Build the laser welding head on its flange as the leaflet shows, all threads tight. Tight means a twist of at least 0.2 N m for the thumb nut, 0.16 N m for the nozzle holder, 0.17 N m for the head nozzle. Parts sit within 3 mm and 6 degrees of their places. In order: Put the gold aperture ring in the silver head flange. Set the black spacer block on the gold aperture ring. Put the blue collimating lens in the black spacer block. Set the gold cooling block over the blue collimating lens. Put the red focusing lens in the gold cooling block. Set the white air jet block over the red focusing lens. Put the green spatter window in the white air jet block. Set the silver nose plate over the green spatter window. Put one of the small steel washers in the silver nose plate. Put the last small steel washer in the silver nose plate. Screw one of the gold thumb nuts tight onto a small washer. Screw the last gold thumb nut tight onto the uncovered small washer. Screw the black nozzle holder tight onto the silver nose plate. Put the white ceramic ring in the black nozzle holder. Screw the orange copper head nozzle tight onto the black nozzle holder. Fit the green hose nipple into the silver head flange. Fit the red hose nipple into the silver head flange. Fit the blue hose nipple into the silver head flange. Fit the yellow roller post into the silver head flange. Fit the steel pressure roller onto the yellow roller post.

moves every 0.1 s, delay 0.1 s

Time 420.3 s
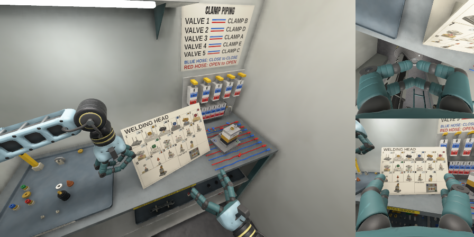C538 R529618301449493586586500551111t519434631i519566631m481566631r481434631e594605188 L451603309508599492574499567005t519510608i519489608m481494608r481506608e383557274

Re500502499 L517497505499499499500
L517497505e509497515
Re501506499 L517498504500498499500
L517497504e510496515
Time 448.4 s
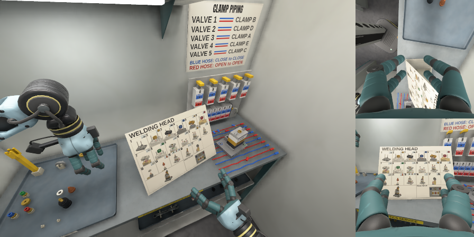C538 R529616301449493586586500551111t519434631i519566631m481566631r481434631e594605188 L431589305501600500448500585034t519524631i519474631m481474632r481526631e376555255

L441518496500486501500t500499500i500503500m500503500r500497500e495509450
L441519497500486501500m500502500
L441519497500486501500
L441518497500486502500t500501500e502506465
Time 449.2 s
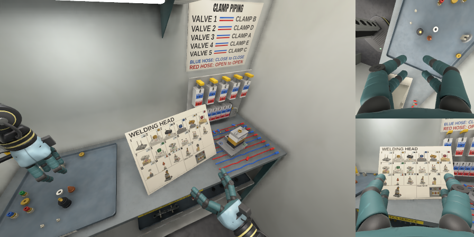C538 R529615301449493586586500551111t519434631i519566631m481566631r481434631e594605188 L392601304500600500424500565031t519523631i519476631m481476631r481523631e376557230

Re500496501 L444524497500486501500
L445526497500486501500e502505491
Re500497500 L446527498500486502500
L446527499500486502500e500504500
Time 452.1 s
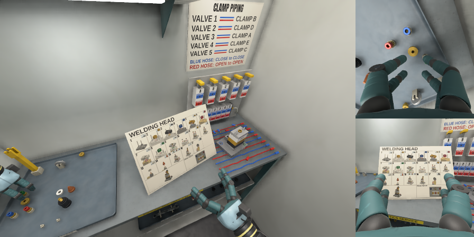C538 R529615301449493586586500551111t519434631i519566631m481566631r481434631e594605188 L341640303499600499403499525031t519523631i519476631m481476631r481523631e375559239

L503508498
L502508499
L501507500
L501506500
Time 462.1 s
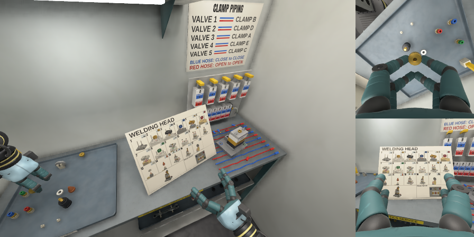C538 R529616301449493586586500551111t519434631i519566631m481566631r481434631e594605188 L379614301499600500404499526019t519518630i519483630m481494627r481506627e377554225

L531483498
L530484499
L530484499e499503504
Re500497501 L530485499500501499500
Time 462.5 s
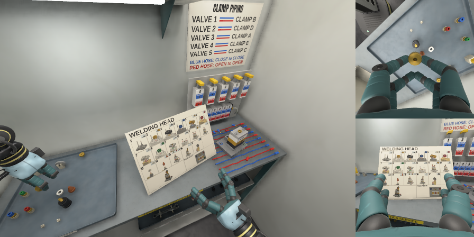C538 R529616301449493586586500551111t519434631i519566631m481566631r481434631e594605188 L389609301499600499404499526019t519518630i519483630m481494627r481506627e377554225

L531486499e498504507
L531487499
L532489499
L533489499
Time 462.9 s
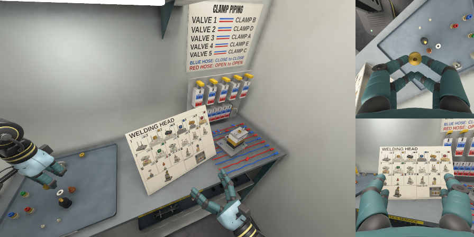C538 R529616301449493586586500551111t519434631i519566631m481566631r481434631e594605188 L398606300499600500404499527019t519518630i519483630m481494627r481506627e377555227

L533489499t500487496i500523490
L533489498
L531490498499501499500
L523492499
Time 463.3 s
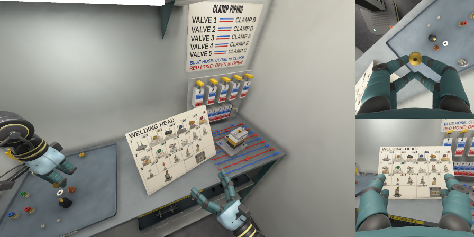C538 R529616301449493586586500551111t519434631i519566631m481566631r481434631e594605188 L409602300499600499404500528019t519519630i519483630m481494627r481506627e376555231

L514495499
L506498499500500500500
hold
L501499499
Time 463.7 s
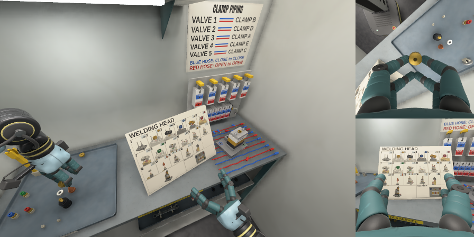C538 R529616301449493586586500551111t519434631i519566631m481566631r481434631e594605188 L411602300500600499404500528019t519519630i519483630m481494627r481506627e376555233

hold
L502498500
L510496500
L519493500
L527491499
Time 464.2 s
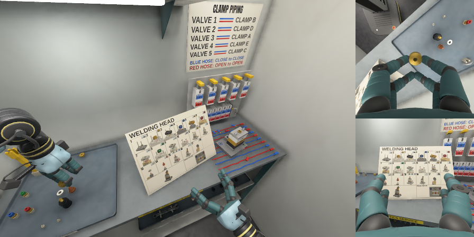C538 R529616301449493586586500551111t519434631i519566631m481566631r481434631e594605188 L414601300500600499404500528019t519519630i519483630m481494627r481506627e375555235

L532491499
L533491499
L533490499499501499500
L533490499
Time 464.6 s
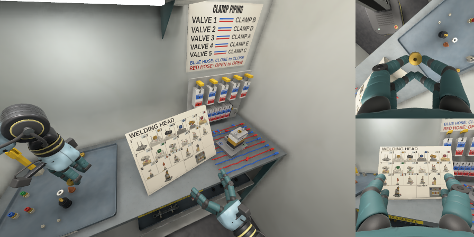C538 R529616301449493586586500551111t519434631i519566631m481566631r481434631e594605188 L422598300499600499404500528019t519519630i519483630m481494627r481506627e375555242

L533489499
L533490499
L533491499
L533493500
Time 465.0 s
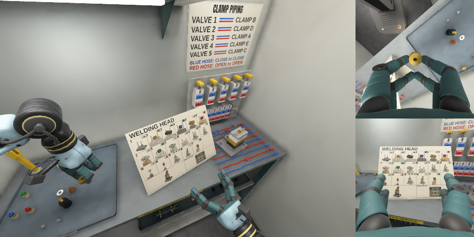C538 R529617301449493586586500551111t519434631i519566631m481566631r481434631e594605188 L433595300500600498404500528019t519519630i519483630m481494627r481506627e376555252

L533494502500501500500
L533496504
L533498506e512497538
L533500508
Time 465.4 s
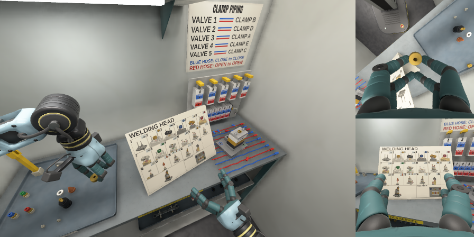C538 R529617301449493586586500551111t519434631i519566631m481566631r481434631e594605188 L443594301499600498404500529019t519519630i519483630m481494627r481506627e379555264

L533501509
L532501509
L532501508500501499500e519497533
Re500503500 L532501508
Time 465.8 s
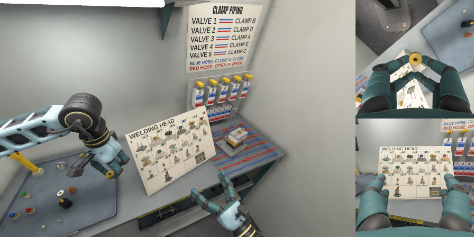C538 R529618301449493586586500551111t519434631i519566631m481566631r481434631e594605188 L453595304499600498404500529019t519519630i519483630m481494627r481506627e384555276

L532501508e521496531
Re500503500 L532501508
L532501508e524496529
Re501504500 L533502509
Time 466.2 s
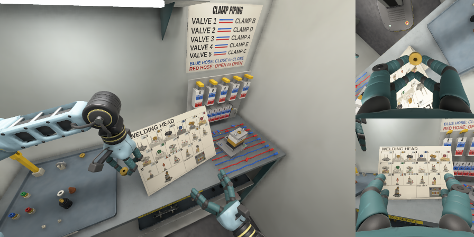C538 R529618301449493586586500551111t519434631i519566631m481566631r481434631e594605188 L462596307500600498405500530019t519519630i519483630m481494627r481506627e391555286

L533500509e527495527
Re501505500 L533502509
L533501510e528495523
L532503511500501499500
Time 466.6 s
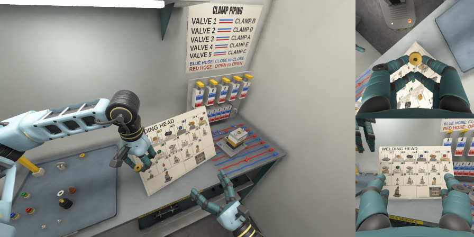C538 R529618301449493586586500551111t519434631i519566631m481566631r481434631e594605188 L474596311500600497405500530019t519519630i519483630m481494627r481506627e400554295

L531502514
L530503515
L529504516
L528504516
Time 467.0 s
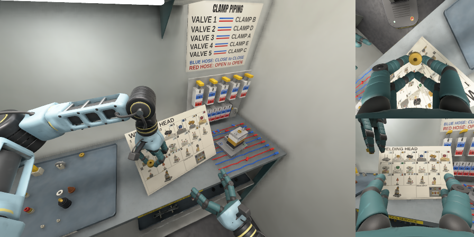C538 R529616301449493586586500551111t519434631i519566631m481566631r481434631e594605187 L483596315500600497405501531019t519519630i519483630m481494627r481506627e409553301

L528504517
L528504518
L527504518501501500500
L526505519
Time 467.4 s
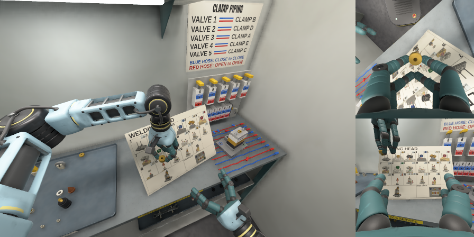C538 R529616301449493586586500551111t519434631i519566631m481566631r481434631e594605187 L491598320500600497405501531019t519519630i519483630m481494627r481506627e418553305

L526506519
L526505519
L526505519
L525504519
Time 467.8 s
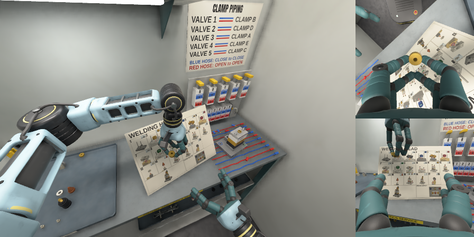C538 R529616301449493586586500551111t519434631i519566631m481566631r481434631e594605187 L499599327500600497405501532019t519519630i519483630m481494627r481506627e427553308

L525505519500501499500
L525505519
L525505518
L525504518
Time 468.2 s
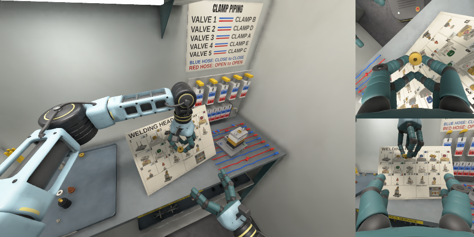C538 R529616301449493586586500551111t519434631i519566631m481566631r481434631e594605187 L508601334500600496405501532019t519519630i519483630m481494627r481506627e436554310

L524504517
L521504515
L518503513
L513502510
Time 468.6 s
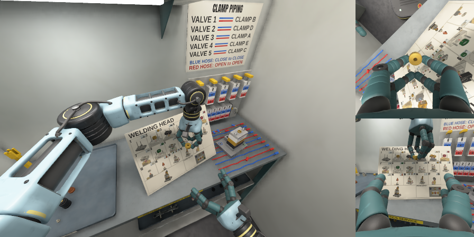C538 R529616301449493586586500551111t519434631i519566631m481566631r481434631e593605187 L515602339500600496405501532019t519519630i519483630m481494627r481506627e445554310

L510501507
hold
hold
hold
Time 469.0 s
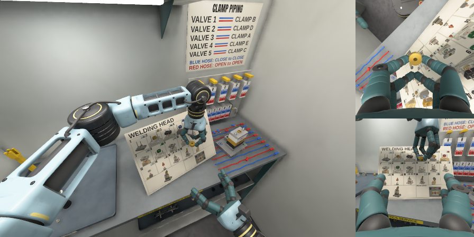C538 R529616301449493586586500551111t519434631i519566631m481566631r481434631e593605187 L518603341500600497405501532019t519519630i519483630m481494627r481506627e448554310

hold
hold
hold
L498500499
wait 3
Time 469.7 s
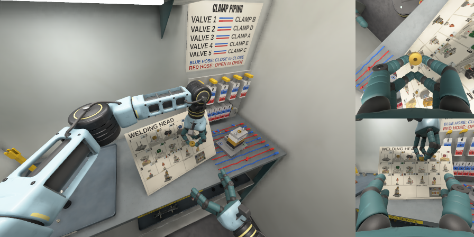C538 R529616301449493586586500551111t519434631i519566631m481566631r481434631e594605187 L518603341500600497405501532019t519519630i519483630m481494627r481506627e448554310

hold
B501498500
B506492500
B512483500
B518474500
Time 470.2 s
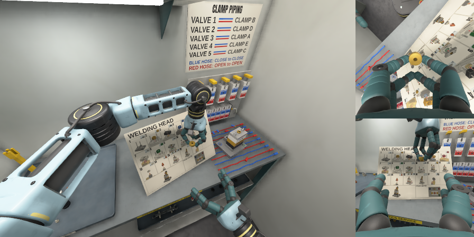C538 R530616301449493586586500551111t519434631i519566631m481566631r481434631e595605188 L519603341501600497405502532019t519519630i519483630m481494627r481506627e450554311

L504501501 B524466501
B529459501
B533453501
B536449500
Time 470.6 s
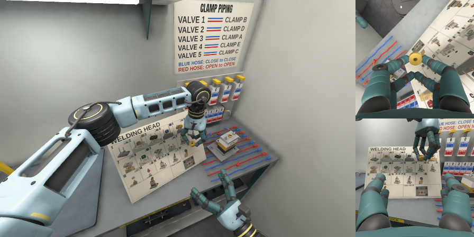C538 R529616301449493586586500551111t519434631i519566631m481566631r481434631e591605186 L518603341501600497405501532019t519519630i519483630m481494627r481506627e445554309

B539446500
B540444500
B540444501
B538446501
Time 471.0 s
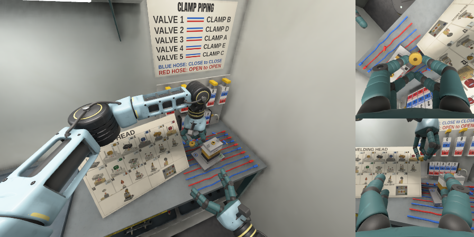C538 R529616301449493586586500551111t519434631i519566631m481566631r481434631e590605186 L518603341500600497405501532019t519519630i519483630m481494627r481506627e444554308

B536449501
B533453500
B529459500
B524466501
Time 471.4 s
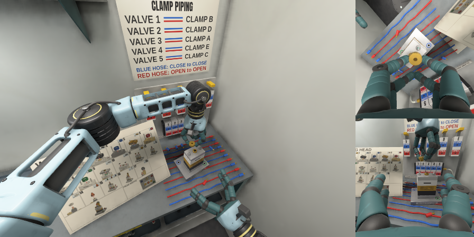C538 R528616300449493586586500551111t519434631i519566631m481566631r481434631e590605186 L517603341500600497405501532019t519519630i519483630m481494627r481506627e445554308

B518474501
B512483500
B505492500
hold
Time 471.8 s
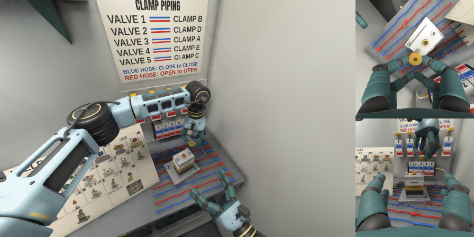C538 R528616300449493586586500551111t519434631i519566631m481566631r481434631e592605186 L517603340500600497405501532019t519519630i519483630m481494627r481506627e446554309

hold
hold
L501500500
hold
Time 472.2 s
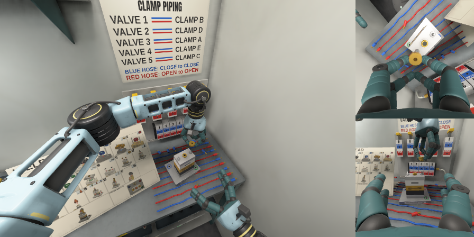C538 R529616301449493586586500551111t519434631i519566631m481566631r481434631e594605188 L518603341500600497405501532019t519519630i519483630m481494627r481506627e448554310

hold
hold
hold
hold
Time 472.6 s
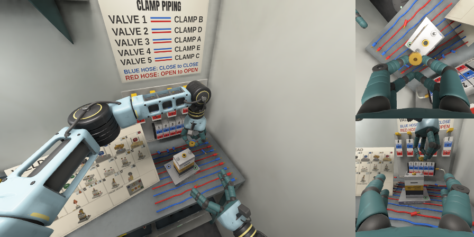C538 R529616301449493586586500551111t519434631i519566631m481566631r481434631e594605187 L518603341500600497405501532019t519519630i519483630m481494627r481506627e448554310

hold
L499501500
L499502500500499500500
L498503501
